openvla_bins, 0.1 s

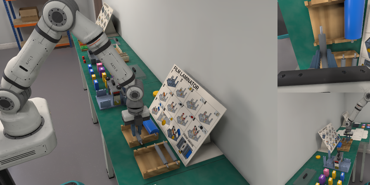R -10 177 1005, 3 84 54, 94 -20 26, 17. Base. Camera 789, -3 -84 -55

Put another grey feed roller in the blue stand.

118 118 140 130 130 126 23 128 128 128
